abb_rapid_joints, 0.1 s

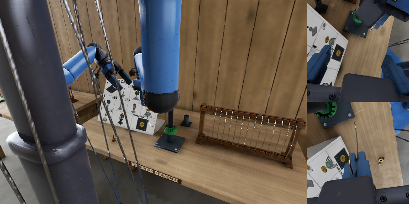R joints -36 -8 117 0 -110 138, 322 -43 988, 0 0 -100, -97 22 0, 5. L joints 4 -14 125 44 -104 -75, 353 83 1057, 6 -67 -74, -100 -9 0, 94. Torso joints 841. Base. Camera -331 -381 1309, 84 38 -40, 40 -92 -3
T_ROB_R: MoveAbsJ [-35.5,-8.0,117.4,-0.1,-109.7,138.3], vmax, fine, tool0;
T_ROB_R: g_MoveTo 4.8;
T_ROB_L: MoveAbsJ [3.6,-13.7,124.5,43.7,-104.3,-74.6], vmax, fine, tool0;
T_ROB_L: g_MoveTo 94.0;
Set_torso [841.2];
Set_base [0.0,0.0,0.0];

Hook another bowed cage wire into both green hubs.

T_ROB_R: MoveAbsJ [-33.5,-3.2,112.8,0.0,-109.6,145.4], vmax, fine, tool0;
T_ROB_R: g_MoveTo 0.0;
